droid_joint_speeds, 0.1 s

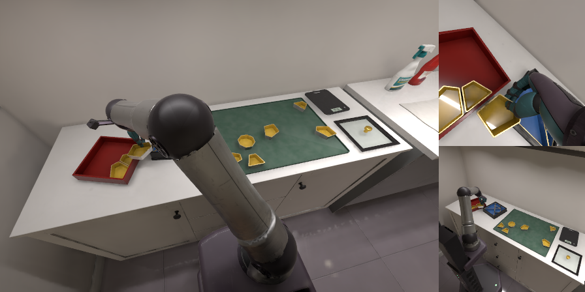R joints -44 37 -8 78 -14 44 44, 550 346 94, -18 0 -98, 98 4 -18, 0, tips 15 39 124, 24 52 125, 7 52 125, -10 43 55, -22 42 51. Torso joints 671. Base. Camera 17 134 651, 62 -15 -77, -23 -97 0

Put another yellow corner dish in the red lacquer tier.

[0.01, 0.00, 0.00, -0.01, 0.00, 0.01, -0.01, 1.00, 0.000, 0.000, 0.000, 0.000, 0.000, 0.000, 0.000, 0.000, 0.000, 0.000, 0.000, 0.000, 0.000, 0.000, 0.000, 0.000, 0.000, 0.229, 0.00]
